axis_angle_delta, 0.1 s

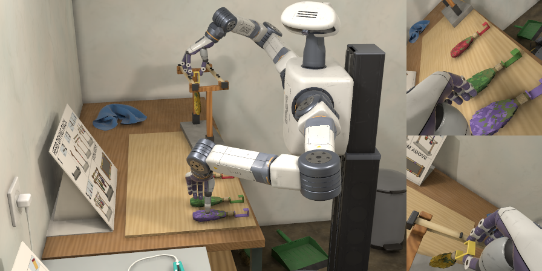R 442 -285 305, 2 0 -100, 100 0 2, 23, tips 15 31 124, 21 63 127, 4 76 125, -13 76 122, -28 78 109. L 392 294 64, 0 0 -100, -14 99 0, 69, tips 15 -5 124, 21 -88 125, 4 -89 125, -13 -89 122, -28 -91 109. Base. Camera 336 1701 827, 4 -93 -37, -100 -4 -2

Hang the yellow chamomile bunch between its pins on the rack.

right position: 1.0 0.4 -0.2; rotation: 0.25 -0.68 -0.69 1.9; gripper: 0.9; thumb: 0.2 1.0 -0.3; index: 0.0 -0.9 -0.2; ring: 0.0 0.0 0.0; little: 0.0 0.0 0.0
left position: 0.0 0.2 -2.4; rotation: -0.71 0.43 0.56 0.1; gripper: 6.9; thumb: 0.0 0.0 0.0; index: 0.0 0.1 0.0; middle: 0.0 0.0 0.0; ring: 0.0 0.0 0.0; little: 0.0 0.0 0.0
base: 0.0 0.0 0.0
